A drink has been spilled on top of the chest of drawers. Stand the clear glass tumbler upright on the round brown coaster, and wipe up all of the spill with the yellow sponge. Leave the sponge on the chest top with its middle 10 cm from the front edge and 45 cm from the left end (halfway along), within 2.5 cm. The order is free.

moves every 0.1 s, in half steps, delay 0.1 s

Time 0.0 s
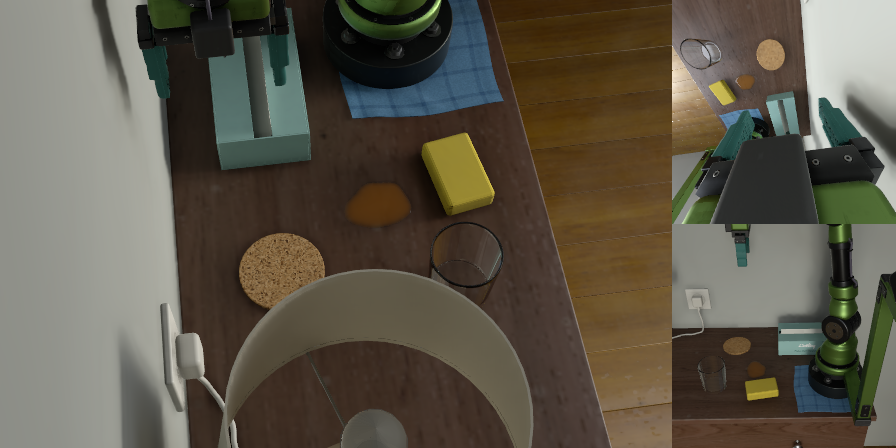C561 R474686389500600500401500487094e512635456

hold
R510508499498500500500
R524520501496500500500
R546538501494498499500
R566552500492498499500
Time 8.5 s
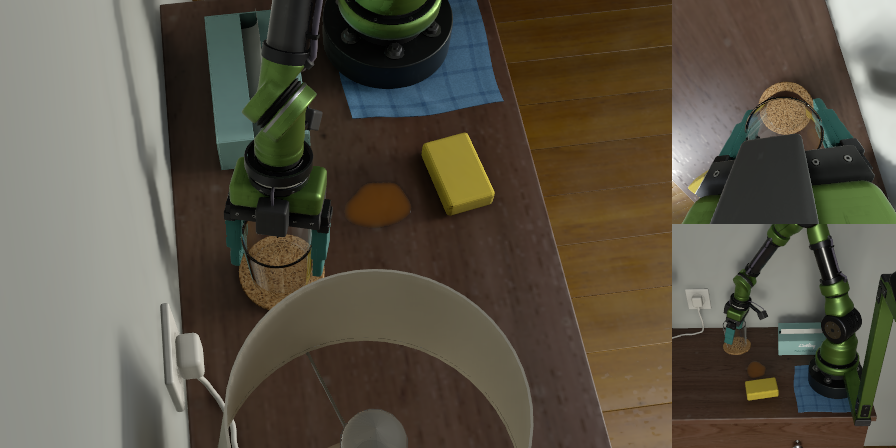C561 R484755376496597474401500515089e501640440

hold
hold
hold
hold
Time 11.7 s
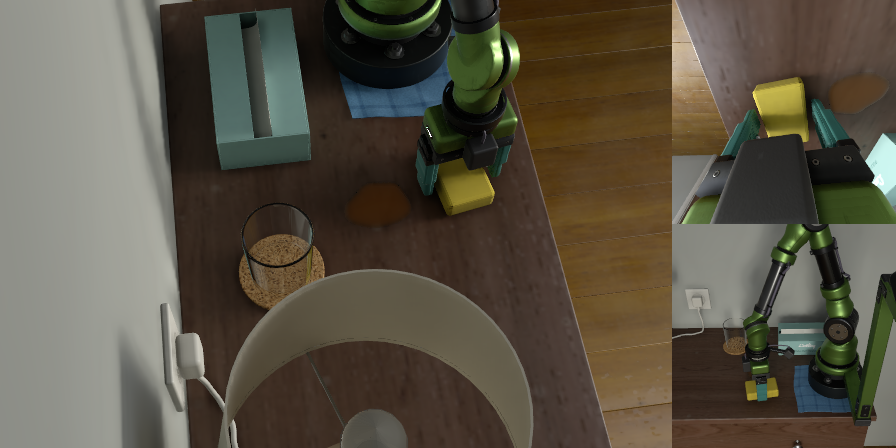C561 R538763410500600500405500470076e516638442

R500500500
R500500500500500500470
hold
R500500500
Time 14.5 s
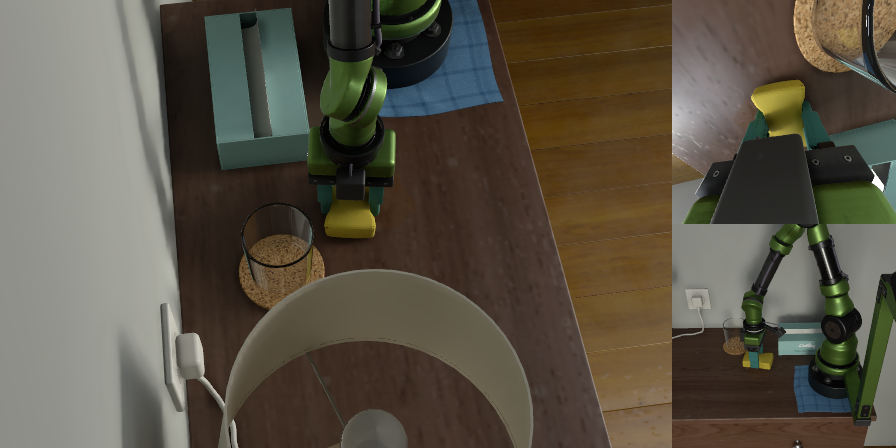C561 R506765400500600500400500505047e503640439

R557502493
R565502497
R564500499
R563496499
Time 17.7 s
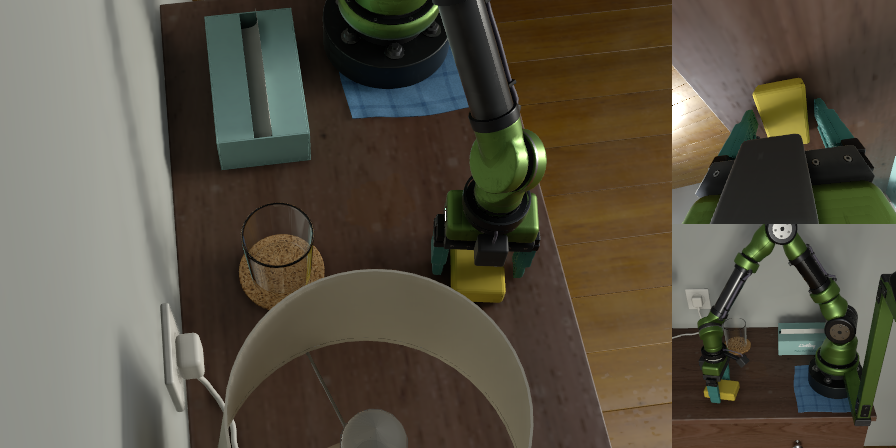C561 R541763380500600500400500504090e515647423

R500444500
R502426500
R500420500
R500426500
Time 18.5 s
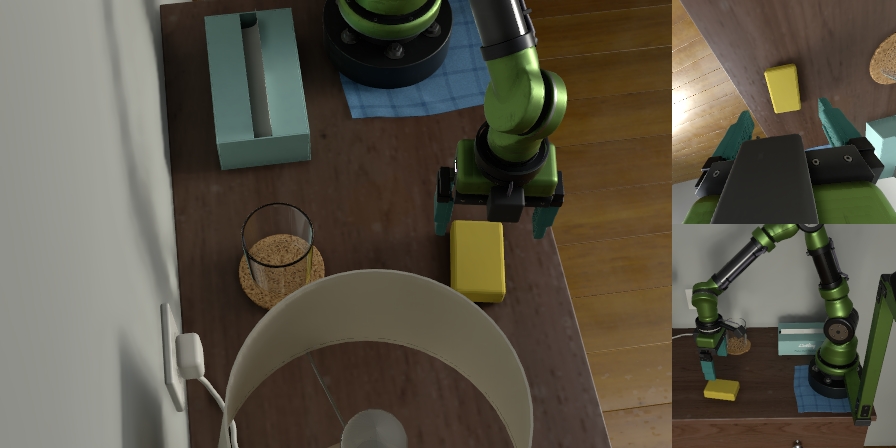C561 R541739380500600500400500504094e515639439

hold
hold
hold
hold
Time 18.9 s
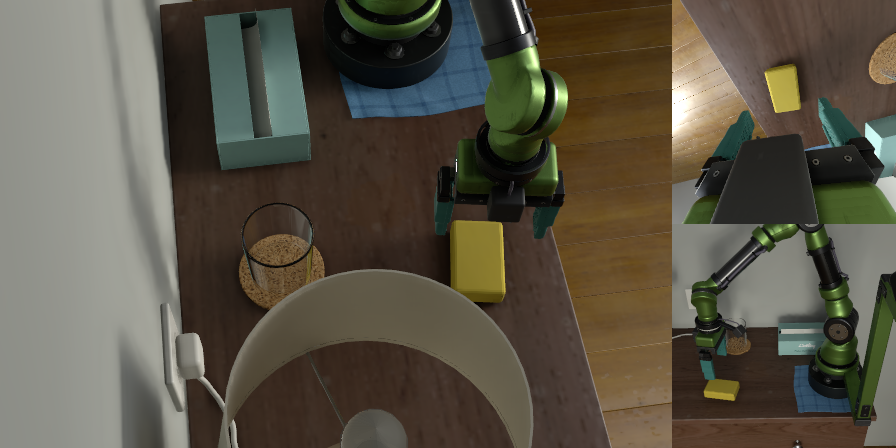C561 R541739379500600500400500504094e515639439

hold
hold
hold
hold
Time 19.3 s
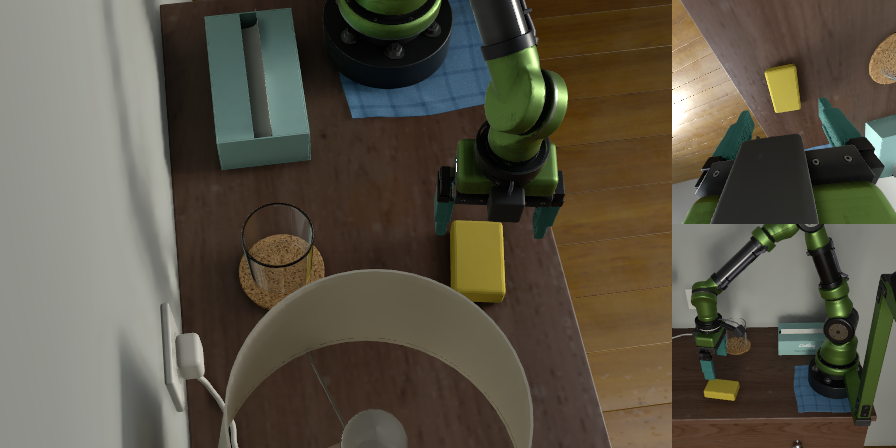C561 R541739379500600500400500504094e515639439

hold
hold
hold
hold
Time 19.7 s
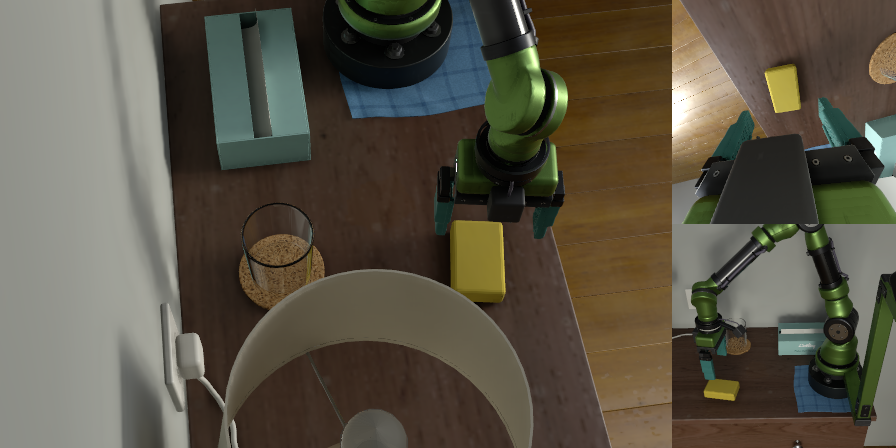C561 R541739379500600500400500504094e515639439

hold
hold
hold
hold
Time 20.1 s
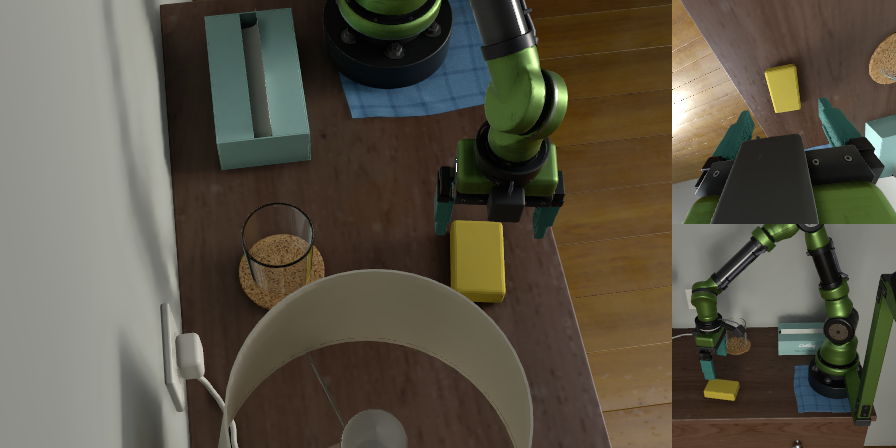C561 R541739379500600500400500504094e515639439

done
